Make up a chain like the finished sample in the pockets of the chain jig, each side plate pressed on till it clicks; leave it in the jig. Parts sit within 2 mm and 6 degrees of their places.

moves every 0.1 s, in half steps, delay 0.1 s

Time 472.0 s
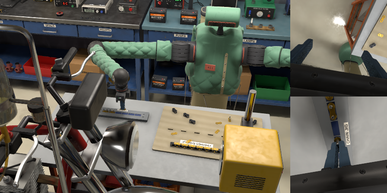C537 R463824647501600500511500599005e416793762 L700770602499600499401499513110e783770679

R470524505498508500500
R488512502
hold
R502496502
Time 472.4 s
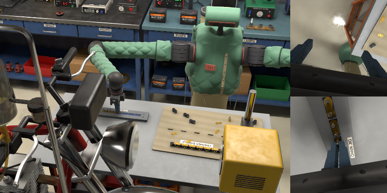C537 R455830647501600499518500598005e416795767 L699770602499600499401499513110e783770678

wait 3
R502496502
R504496501
hold
hold
R502496502
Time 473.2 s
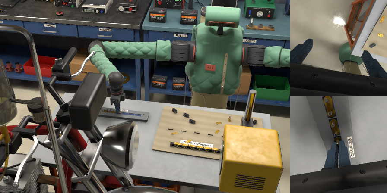C537 R456830647501600500518500598005e416795766 L699770602499600499401499513110e783770678

hold
hold
R503500504
R503502504
R503504504
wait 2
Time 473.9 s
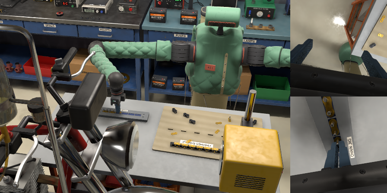C537 R456831648501600500518500598005e416795767 L699770602499600499401499513110e783770678

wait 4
R502498500
R502500500
hold
hold
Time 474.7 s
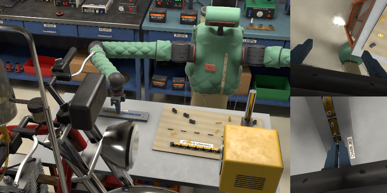C537 R456831647501600500518500598005e416795766 L699770602499600499401499513110e783770678

R500498502
R500500502
hold
R502500502
hold
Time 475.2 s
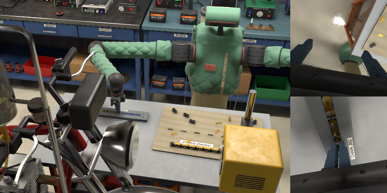C537 R456832647501600500518500598005e416795767 L700770602499600499401499513110e783770678

R502496502
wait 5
R500496502500500500514
hold
R502498502
hold
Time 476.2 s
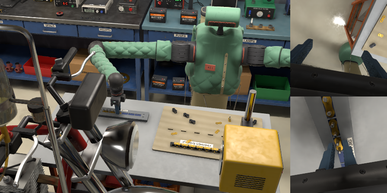C537 R456832647501600500518500598019e416795767 L699770602499600499401499513110e783770678

hold
hold
R500476502500500502500
R507456503502498502504
R538450499502488502500
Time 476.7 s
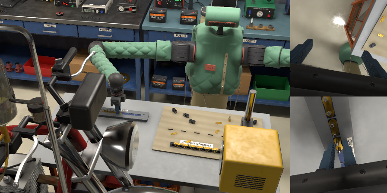C537 R456832647501600500518500598019e416795766 L699770602499600499401499513110e783770678

R573456497500476500500
R596472493500470500497
R600486492500470500500
R602496492500472500500
